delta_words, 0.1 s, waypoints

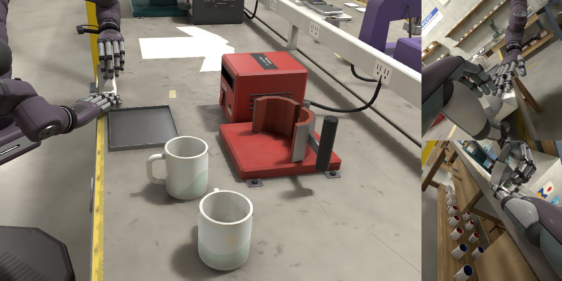R -303 554 967, 18 88 44, 25 -47 85, 32, tips 61 118 83, 27 159 110, 4 170 116, -18 162 111, -41 136 96. L -289 448 1133, 11 86 -50, -18 51 84, 60, tips 15 -5 139, 21 -79 140, 4 -80 141, -13 -81 136, -28 -83 121. Camera 1366, 1 50 87, 100 -3 0

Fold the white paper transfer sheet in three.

R left 1 down 5 near 1 tipnear 2 tipleft 1 close 15i498492509m501497503r500500500l500500501 L down 4 near 1 tipaway 6 ccw 1 tipleft 2 open 1t500500500i500500500m500500500r500500500l500500500
